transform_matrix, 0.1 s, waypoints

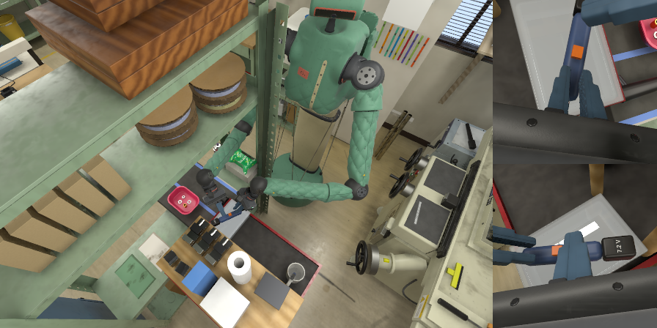R 898 1 127, 28 72 -63, 93 -36 0, 0. L 836 38 108, 56 -28 -78, -44 -90 0, 13. Camera 1167 417 1355, -40 -35 -85, -62 79 -3
right matrix: 0.225 0.934 0.276 0.898 0.593 -0.356 0.723 0.001 0.773 0.001 -0.634 0.127; gripper: 0.000
left matrix: 0.704 -0.438 0.560 0.836 -0.340 -0.899 -0.276 0.038 0.624 0.004 -0.781 0.108; gripper: 0.013

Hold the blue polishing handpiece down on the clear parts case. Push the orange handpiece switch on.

right matrix: 0.230 0.933 0.278 0.898 0.593 -0.361 0.720 0.001 0.772 0.000 -0.636 0.127
left matrix: 0.699 -0.445 0.560 0.836 -0.347 -0.895 -0.279 0.038 0.626 0.001 -0.780 0.108
